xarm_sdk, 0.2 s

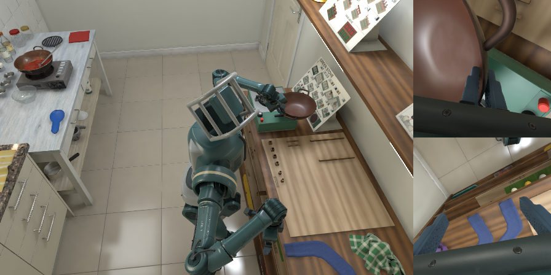R 271 -365 297, 0 0 -100, 0 100 0, 110. L 352 459 177, 48 20 -85, -77 -36 -52, 10. Base. Camera 139 -852 1390, -12 65 -75, 99 16 -1
right.set_servo_cartesian([271.2, -364.8, 296.7, -180.0, 0.0, -180.0])
right.set_gripper_position(850)
left.set_servo_cartesian([351.9, 458.5, 176.9, -148.4, -1.2, -65.5])
left.set_gripper_position(79)
base.move(0.0, 0.0, 0.0)

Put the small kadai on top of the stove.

right.set_servo_cartesian([270.7, -365.7, 296.9, -180.0, 0.0, -180.0])
left.set_servo_cartesian([313.9, 506.6, 185.8, -147.3, -1.1, -53.0])
left.set_gripper_position(48)
base.move(0.0, 0.1, 0.0)
